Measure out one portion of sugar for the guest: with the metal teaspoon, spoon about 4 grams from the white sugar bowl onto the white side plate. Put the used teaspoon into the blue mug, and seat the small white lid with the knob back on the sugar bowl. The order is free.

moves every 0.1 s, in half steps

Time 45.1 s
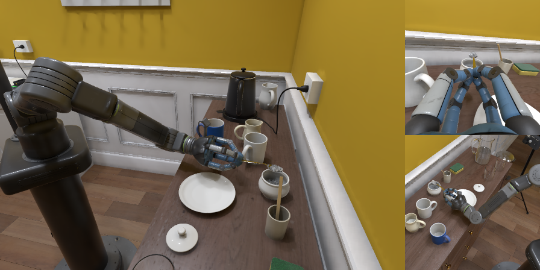C530 R525602391591503458466563431000t500493645i510500645m499509646r493500645e413540376

R491500504498504496500
R479500507496508495500
R470500511496510495500
R465500509497512497500
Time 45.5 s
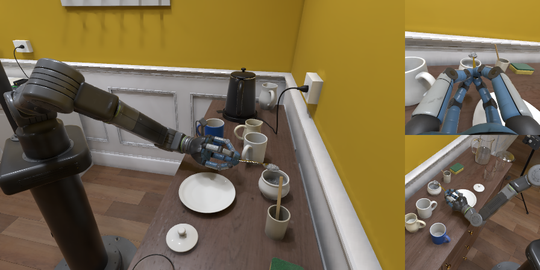C530 R522601392589500454464563431000t500493645i510500645m499509646r493500645e414540376

R459500511499512498500
R453502512499512498500
R446502512500514500500e502494506
R443504514501516502500
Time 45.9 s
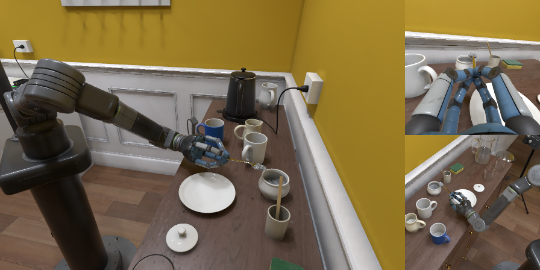C530 R514602394585499448460563434000t500493645i510500645m499509646r493500645e415540377

R439502515501516502500t500513492i484503490m501477485r521500486
R437504516502518504500t500515490i481503488m501474483r524500484
R437506516504518505500t500517489i478503486m501472480r527500481
R437508516505516507500t500518488i477502485m501471479r528500480
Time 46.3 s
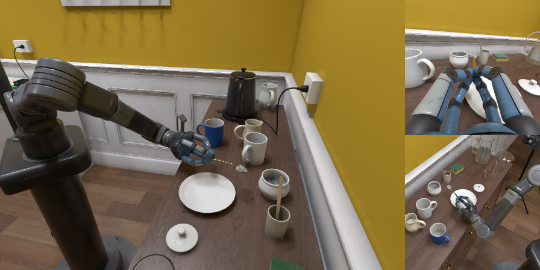C530 R502602396579502439452563439000t500494645i510500645m499509646r493500645e415540377

R436510512508516508500e500500500
R435512511509514511500
R433514511511514515500
R435516511514514518500
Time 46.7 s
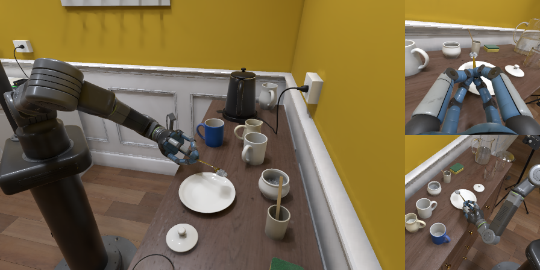C530 R490605398573511433442562447000t500494645i510500645m499509646r494500645e414540376

R442512507518512521500t500515490i480502487m501473481r524500483e482480493
R455506502520510522500t500517488i477502485m501471479r527500480e472460497
R474494496524506527500t500516489i480502487m501473481r525499482e456452488
R492486492528504529500t500518488i477502485m501471479r528499480
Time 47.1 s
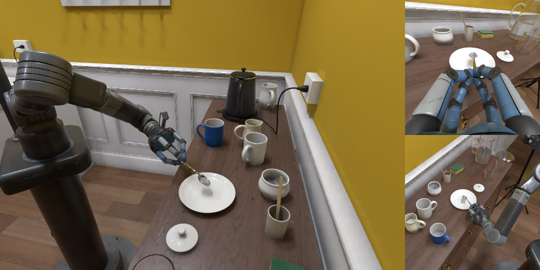C530 R481607399566529431431559459000t500494645i509500645m499509646r493501646e409535375

R507476486529502531500
R515472485529500533500
R521464482531500532500
R524462481531500532500t500512492i485503491m501478486r521499486
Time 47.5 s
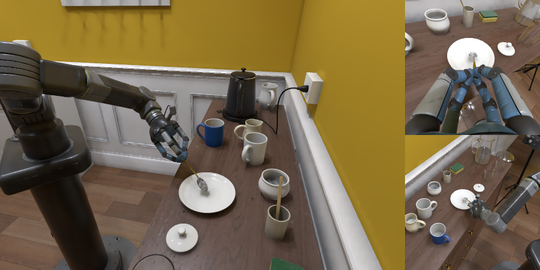C530 R482603397557554438419550470000t500494645i509500645m499509646r493501646e398530369

R527458477530500530500i486503491r520499487
R528460473531498532500
R527462471531498532500
R527466471530500530500
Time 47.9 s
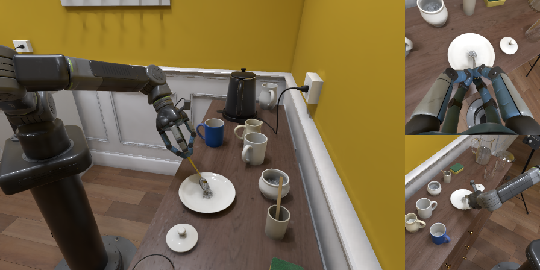C530 R487596392543576451410537478000t500493645i510500645m499509646r493500646e392530365

R521464478527500528500
R512462486522500521500e508516494
R492454506
R473448524501500502500
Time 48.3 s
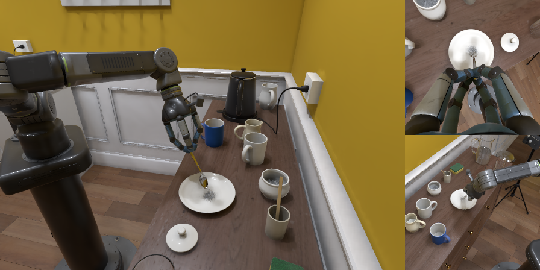C530 R489589390532587463405527483000t500493645i510500645m499509646r493500646e392532363

R459442537494500496500
R457446538493500494500
R472464525496500495500
R488484512
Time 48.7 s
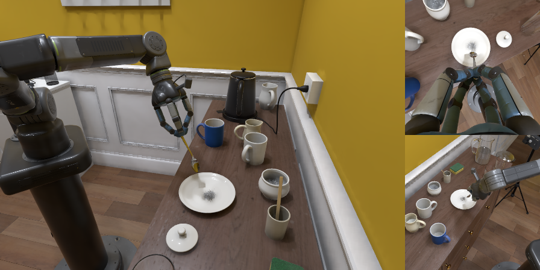C530 R482580396534585460406529482000t500493645i510500645m499509646r493500646e388526365

R499496503
hold
hold
R509482535
